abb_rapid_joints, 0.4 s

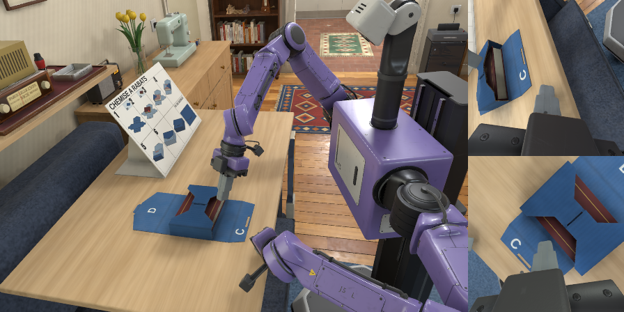R joints 147 12 50 105 -32 -52 38, 480 24 81, 28 24 -93, 64 -76 0, 0. L joints 92 90 88 134 -42 -60 -101, 395 175 26, 16 -73 -66, -45 54 -71, 0. Torso joints 566. Base. Camera 457 771 685, -2 -84 -54, -100 7 -7
T_ROB_R: MoveAbsJ [146.7,12.2,49.7,105.3,-32.5,-51.5,38.2], vmax, fine, tool0;
T_ROB_R: g_MoveTo 0.0;
T_ROB_L: MoveAbsJ [91.8,90.1,88.0,133.6,-41.6,-60.3,-100.5], vmax, fine, tool0;
T_ROB_L: g_MoveTo 0.0;
Set_torso [566.5];
Set_base [0.0,0.0,0.0];

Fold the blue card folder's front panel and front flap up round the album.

T_ROB_R: MoveAbsJ [141.6,13.2,51.7,99.9,-30.4,-57.6,30.2], vmax, fine, tool0;
T_ROB_R: g_MoveTo 40.0;
T_ROB_L: MoveAbsJ [91.7,89.8,88.0,133.4,-41.7,-60.3,-100.5], vmax, fine, tool0;
T_ROB_L: g_MoveTo 4.2;
